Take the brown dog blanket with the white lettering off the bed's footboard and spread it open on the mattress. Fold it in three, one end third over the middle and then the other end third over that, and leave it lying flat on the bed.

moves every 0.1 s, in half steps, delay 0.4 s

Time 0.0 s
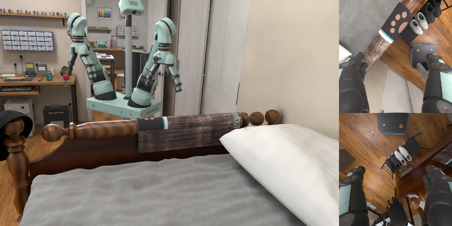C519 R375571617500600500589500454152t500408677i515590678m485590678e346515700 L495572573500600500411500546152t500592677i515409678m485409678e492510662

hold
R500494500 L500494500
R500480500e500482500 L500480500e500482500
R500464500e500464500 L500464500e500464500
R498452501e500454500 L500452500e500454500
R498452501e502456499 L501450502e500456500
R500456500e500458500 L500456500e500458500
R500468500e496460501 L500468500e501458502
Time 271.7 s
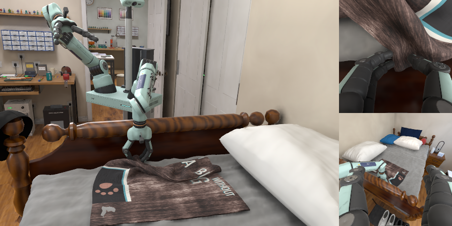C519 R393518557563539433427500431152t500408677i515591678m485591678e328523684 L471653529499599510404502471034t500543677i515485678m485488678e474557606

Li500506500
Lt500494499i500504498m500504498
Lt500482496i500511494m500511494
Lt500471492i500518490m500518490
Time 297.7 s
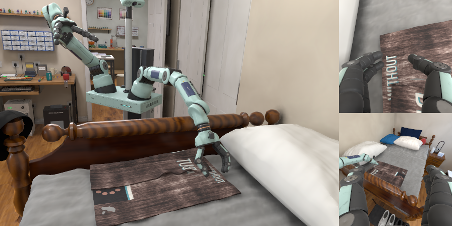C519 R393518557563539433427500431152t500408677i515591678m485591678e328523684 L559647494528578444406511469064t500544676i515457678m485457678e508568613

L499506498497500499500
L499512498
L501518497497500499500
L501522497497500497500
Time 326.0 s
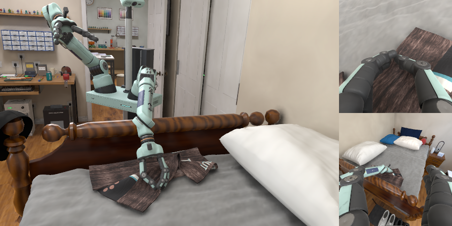C519 R393518557563539433427500431152t500408677i515591678m485591678e328523684 L495652473526571435404513476000t500507678i515495680m485474679e472576602

Lm500509499
L496508500m500509499
Lm500509499
L496508501m500509499
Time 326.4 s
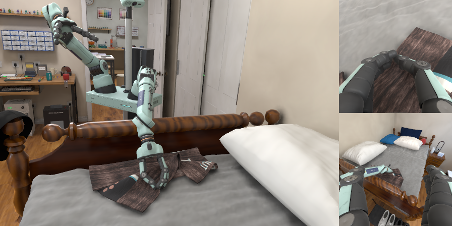C519 R393518557563539433427500431152t500408677i515591678m485591678e329523684 L495652473526571435404513476000t500507678i515495680m485477680e472576602

L496508501m500509499
Lm500510498
Lm500510498
Lm500510498
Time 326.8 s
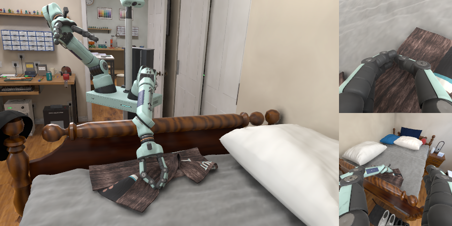C519 R393518557563539433427500431152t500408677i515591678m485591678e329523684 L495652473526571435404513476000t500507678i515495680m485481680e472576602

L496508501
Lm500509499
Lm500508499
Lm500504498
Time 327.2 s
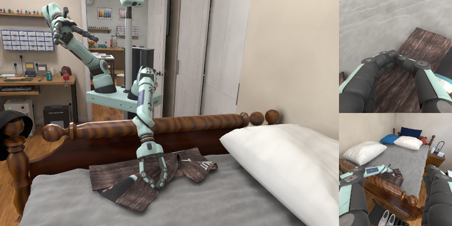C519 R393518557563539433427500431152t500408677i515591678m485591678e329523684 L495652473526571435404513476000t500507678i515495680m485486680e472576602

Lt500487494i500511495m500511495
Lt500477488i500519491m500518491
L498508501t500471482i500524486m500523488
Lt500473483i500524487m500521489
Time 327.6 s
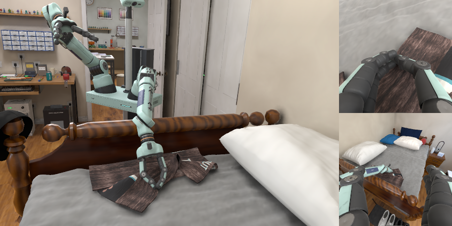C519 R393518557563539433427500431152t500408677i515591678m485591678e329523683 L495652473526571435404513476000t500507678i515495680m485491680e472575602

Lt500475484
L496506501
L495500504501502504500
L490492508500502506500
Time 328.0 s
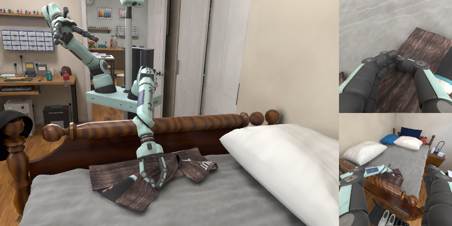C519 R393518557563539433427500431152t500408677i515591678m485591678e329523684 L495652473526571435404513476000t500502676i515496679m485494677e472576602

L487476516501502513500
L481456522503504518500t500478487i500520489m500517491
L477446530505504519500t500481489i500518491m500515493
R501500502 L472448534508506521500t500478487i500520489m500517491
L466456539511508517500t500475485i500523488m500519490
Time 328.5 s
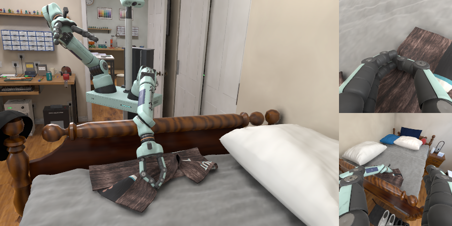C519 R393518556563539433427500431152t500408677i515591678m485591678e329523684 L494652473524572435403511477000t500502676i515496679m485495677e473573603

L460464545517512511500
L451476551521514505500
L449488552526514501500t500506501i500498500m500498501e504476511
L450502549527514498500
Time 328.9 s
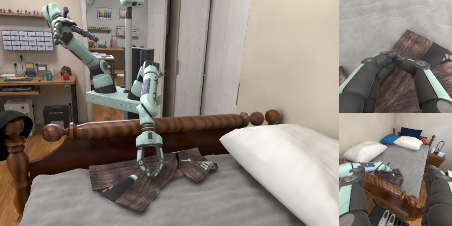C519 R393518557563539433427500431152t500408677i515591678m485591678e329523684 L488642479512576436402498480000t500503676i515496679m485495677e479558606

L457512544525516497500i500497500m500498501
L462522540522516496500t500503500
L469528536522514496500t500501500i500499499m500499500
L476526526518510497500i500501499m500500499
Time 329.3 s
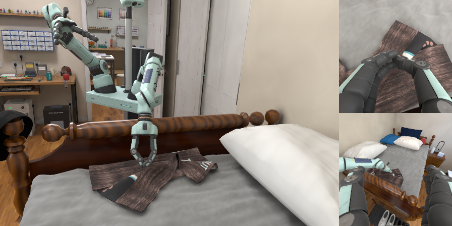C519 R393518557563539433427500431152t500408677i515591678m485591678e328523684 L478637489503585447401496488000t500503676i515496679m485495677e481548610

L485520516510506498500t500495498i500504498m500504498
L493510509506504500500t500485493i500512495m500512495
Lt500484492i500512494m500512495
L500500500t500493497i500506498m500505498
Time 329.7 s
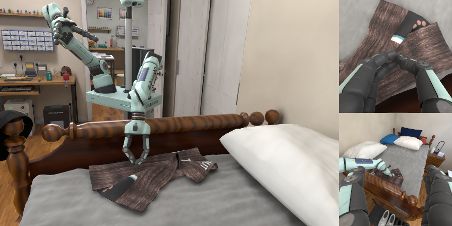C519 R393518557563539433427500431152t500408677i515591678m485591678e328523684 L470641498501592461400500499000t500508676i515493679m485493678e479549609

Lt500500499i500501500m500501500
Lt500502501i500499501m500498501
Li500499500
Lm500499500
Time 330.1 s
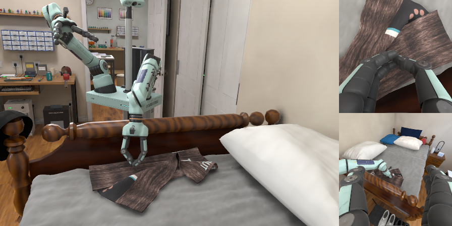C519 R393518557563539433427500431152t500408677i515591678m485591678e328523684 L468644501500594466400501502000t500505675i515495677m485495677e478551608

hold
hold
Li500501500m500501500
Lt500499500
hold
hold
Lt500501500m500500499
Lm500500499
Lm500500499
Lt500499499i500501499m500501500
hold
hold
Lt500498500
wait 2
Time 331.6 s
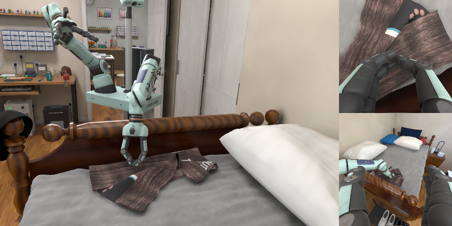C519 R393518557563539433427500431152t500408677i515591678m485591678e328523684 L468644501500594466400501502000t500507676i515494678m485494678e478551608

Lt500499500
Lt500500499
Lt500500499i500501500
hold
Lt500499500
Lt500498500
hold
Lt500499500
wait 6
L507498495497496499500t500501500i500500499m500499500
L514494486495494498500t500509501i500491501m500491501
L522490474493490494500t500519501i500479501m500478501
L531490464491486493500t500532501i500473501m500473501
L536490460489482494500t500527500i500471500m500471500
L539488457488482492500t500520499
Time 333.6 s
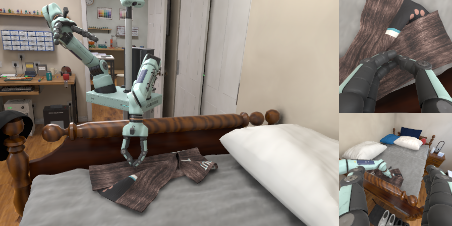C519 R393518557563539433427500431152t500408677i515591678m485591678e328523684 L469644500500594466400501501000t500507676i515494678m485494678e478551608

L536492460488484492500i500488499
L533498462486486492500
L529506463485490493500
L526512467482492492500
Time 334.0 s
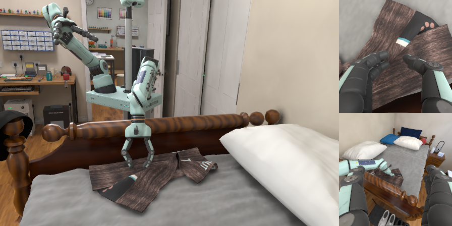C519 R393518557563539433427500431152t500408677i515591678m485591678e328523684 L475642493508592460401505491044t500535678i515469679m485468679e475555607

L523516470482492492500
L521518471482494492500
L520518469482494492500
L521520471483494494500
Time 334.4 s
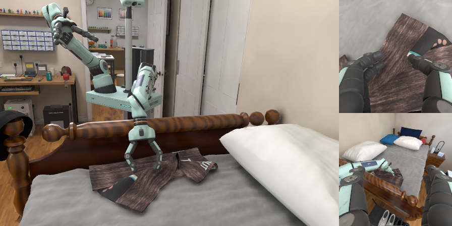C519 R393518557563539433427500431152t500408677i515591678m485591678e328523684 L482641485517587454402509481064t500544677i515457678m485457679e472563604

L517514476485496495500
L511510485490498495500
L505510492492500497500
L500516496
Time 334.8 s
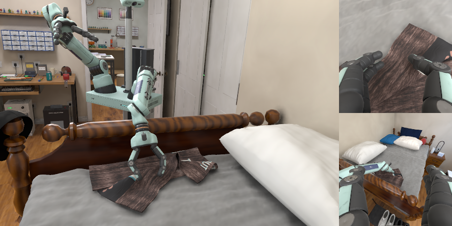C519 R393518557563539433427500431152t500408677i515591678m485591678e328523684 L488645478524579444404511474065t500544677i515457678m485457679e471568603

L499524498497500499500
L501528497496500500500
L501524497495502498500
L502518499
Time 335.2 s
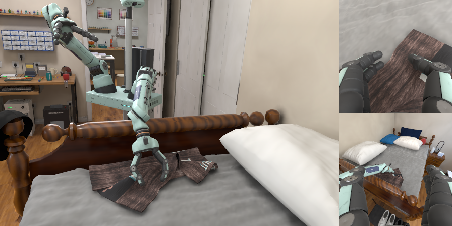C519 R393518557563539433427500431152t500408677i515591678m485591678e328523684 L490647474528574438405512471065t500544677i515457678m485457679e470572603

L500510500
hold
Lt500501500
Lm500500499
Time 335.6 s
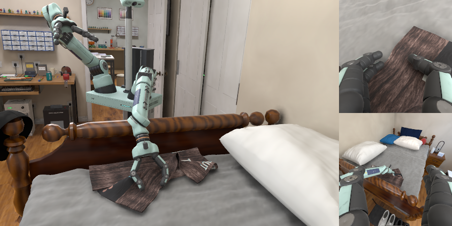C519 R393518557563539433427500431152t500408677i515591678m485591678e328523684 L491653474528572436405512472065t500544677i515457678m485457679e469574602

hold
L499508503502500495500
L498510505503500492500t500499501i500502500m500502500
Lt500496501i500505500m500505501
Lt500496500
Lt500495500i500505500m500505500
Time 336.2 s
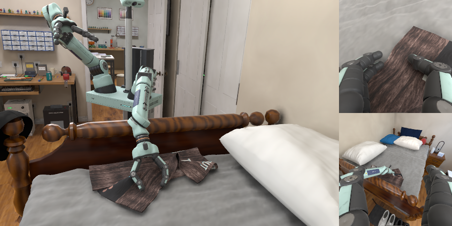C519 R393518557563539433427500431152t500408677i515591678m485591678e328523684 L490653474528571435405512472064t500544676i515457678m485457678e469575602

Lt500495500i500505500m500505500
Lt500495500i500505500m500506500
Lt500495500i500505500
Lt500499500i500505500m500505500
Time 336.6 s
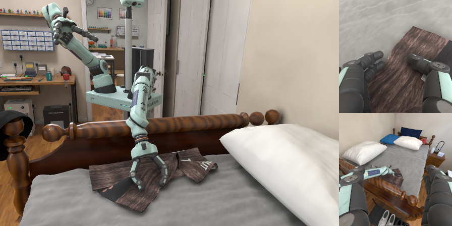C519 R393518557563539433427500431152t500408677i515591678m485591678e328523684 L490653474530571436405514472059t500542677i515460678m485460678e468575602

Li500505500m500506500
Li500505500
L503512503i500505500m500506500
L503512503i500505500m500507500
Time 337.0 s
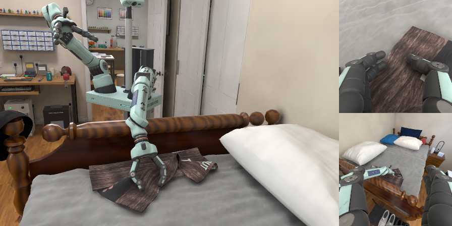C519 R393518557563539433427500431152t500408677i515591678m485591678e328523684 L489653474529571436405514472052t500540677i515466678m485465678e468574602

Li500505500m500507499
Lt500499500i500505500m500507499
L503512503i500505500m500508499
Li500505500
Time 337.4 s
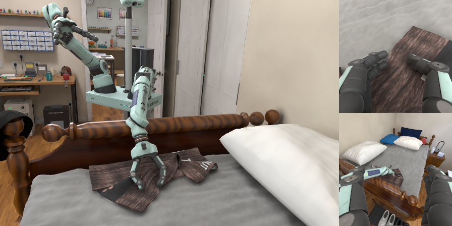C519 R393518557563539433427500431152t500408677i515591678m485591678e328523684 L490653474530571436405514472049t500541677i515472678m485468679e468575602

Li500505500m500507499
Li500505500m500502499
Li500505500
Li500505500
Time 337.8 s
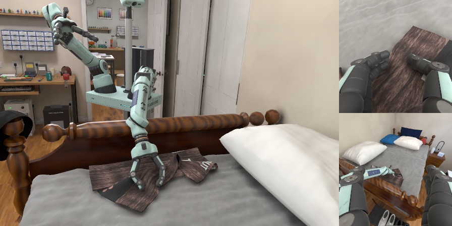C519 R393518557563539433427500431152t500408677i515591678m485591678e328523684 L490652474530571436405515472044t500541677i515477678m485472679e468575602

Li500505500
Lt500499500i500505500m500501500
Li500505500
Li500506500
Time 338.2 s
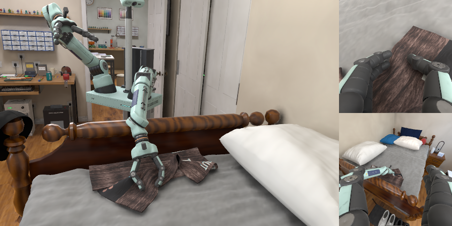C519 R393518557563539433427500431152t500408677i515591678m485591678e328523684 L490652474530571436405515472041t500542677i515483678m485473678e468575602

Li500506500
Li500506500
Li500503500
Lt500488497i500507496m500509497
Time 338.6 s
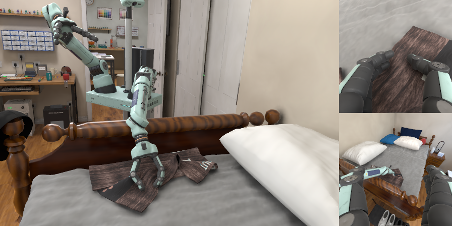C519 R393518557563539433427500431152t500408677i515591678m485591678e328523684 L490652474530571436405515473038t500541677i515489678m485473678e468575602

Lt500477494i500514492m500518494
Lt500469490i500519489m500524491
Lt500477492i500516492m500523492
Lt500486495i500511496m500519494
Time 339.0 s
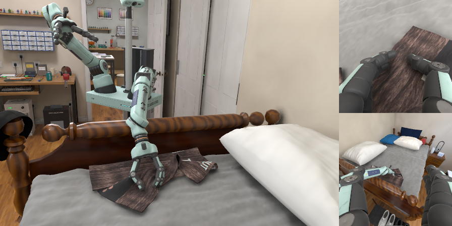C519 R393518557563539433427500431152t500408677i515591678m485591678e328523684 L490652474530571436405515472035t500541677i515495678m485473678e468575602

R499500498 Lt500489497m500513497
R499500498 Lt500488497m500511498
Lt500487496m500510498
Lt500486495m500511497
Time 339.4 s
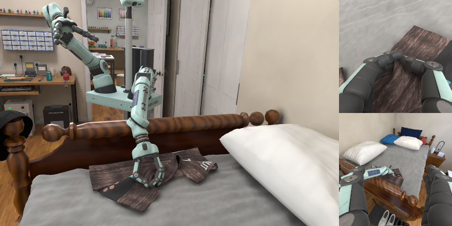C519 R394518557563539433427500431152t500408677i515591678m485591678e328523684 L491653474530571436405516472000t500517670i515507671m485488673e468575602

L498510501t500486494m500512496
hold
Lt500485493m500512495
L496510500
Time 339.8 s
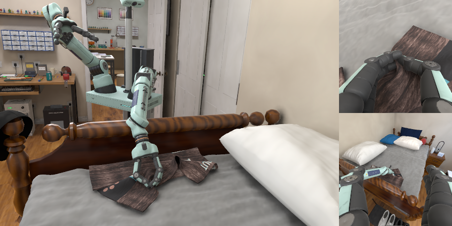C519 R393518557563539433427500431152t500408677i515591678m485591678e329523683 L491653474531571436405516472000t500516672i515507673m485494673e468575602

hold
hold
L496508501m500512495
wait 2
R498500501
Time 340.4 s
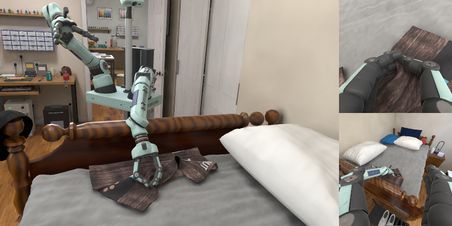C519 R393518557563539433427500431152t500408677i515591678m485591678e329523683 L491653474531571436405516472000t500515672i515507674m485495674e468575602

hold
hold
hold
L495502504501500504500
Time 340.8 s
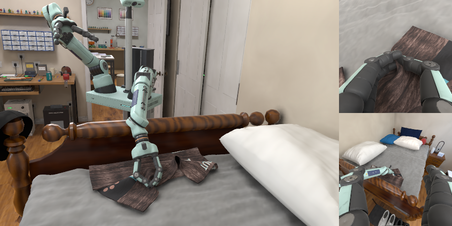C519 R394518557563539433427500431152t500408677i515591678m485591678e329523683 L491653474531571436405516472000t500516672i515507674m485495674e468574602

L492494507501500508500
L490478512500500517500
L487460518500502523500
L484448525502504527500
L479444529503506529500
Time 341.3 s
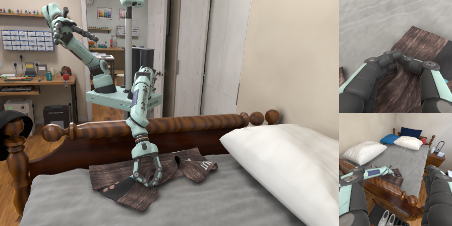C519 R393518557563539433427500431152t500408677i515591678m485591678e328523684 L490652474530571436405515472000t500516673i515507674m485495674e468574602

L470450535509508524500m500511495e557440525
L463460542515512518500
L453474550523514509500
L450486553528516500500
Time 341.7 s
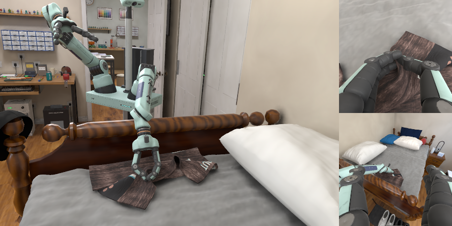C519 R393518557563539433427500431152t500408677i515591678m485591678e328523684 L487646478518575436404501474000t500516673i515507674m485496674e474561605

L451502551529516497500
L457514544526516496500
L466526539523516498500
L472530532520514497500
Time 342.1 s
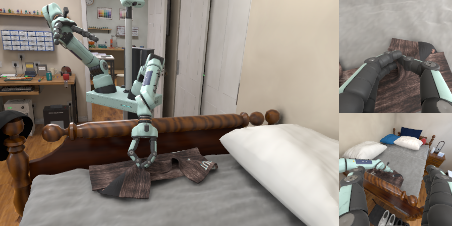C519 R394518557563539433427500431152t500408677i515591678m485591678e328523684 L479637487504582443402491480000t500516673i515507674m485496674e482550610

R500500500 L480524525516510496500
L485516516510506498500m500511495
L494506507
hold
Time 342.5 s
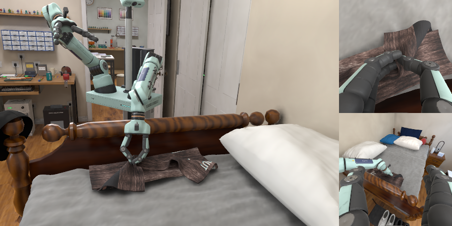C519 R393518557563539433427500431152t500408677i515591678m485591678e328523684 L470640497500591458401496491000t500516673i515507674m485496674e480549609

hold
hold
hold
L498500501502504499500
